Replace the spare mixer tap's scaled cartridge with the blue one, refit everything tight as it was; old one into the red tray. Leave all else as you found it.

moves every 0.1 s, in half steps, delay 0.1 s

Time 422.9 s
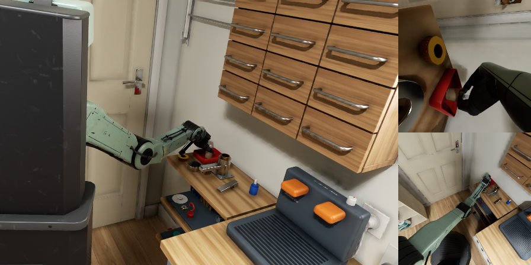C522 R538658593573561531464495593010t519535648i521574650m508554577r486551568e466615474

R500500500500500500500
R500500500500502500500t500499500i500501500
R498498500t500498500i500501500
R491488495t500494500i499505500
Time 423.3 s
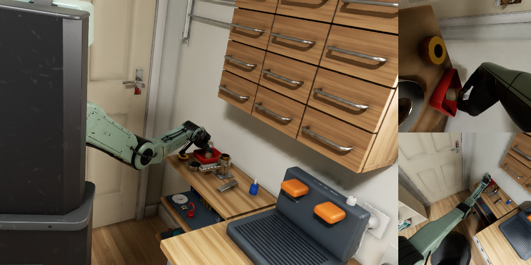C522 R538658593573561531465495593012t519533649i521576650m508554577r486551568e466615474

R482474487t501492500i499510499m500498504r500498505
R484464471t501490500i499512500m500499504r501497508
R493462452500498498500t500490500i499512500m500499509r501497508
R507466428t500489500i500511500m500500507r500499506
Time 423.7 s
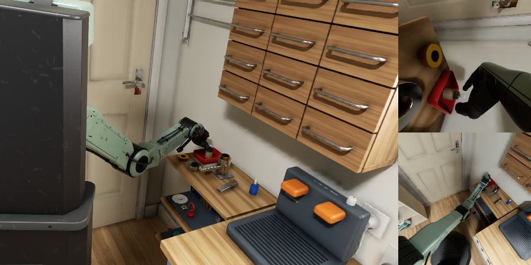C522 R535652588573561531464495593026t520525649i520586650m508553580r486549574e464620471

R517468410498496500500t500491500i500509500m500500507r500500504
R527472403498496500500t500495500i500506500m500500504
R534476404498496500500
R542482405498496500500
